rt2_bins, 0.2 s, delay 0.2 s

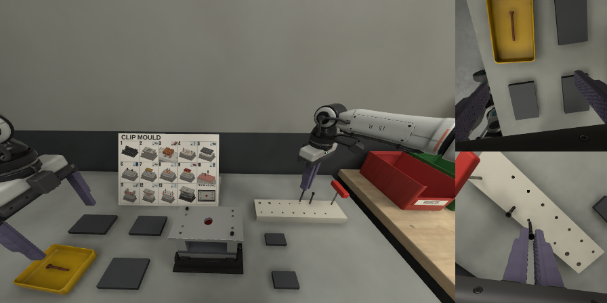R 568 -290 136, 0 0 -100, -53 85 0, 9. L 395 397 177, 0 0 -100, 100 -4 0, 128. Base. Camera 160 -1 526, 86 -1 -51, -1 -100 0

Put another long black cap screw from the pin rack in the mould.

0 116 158 144 128 129 200 255 128 128 128 128 128 128 0 128 128 128
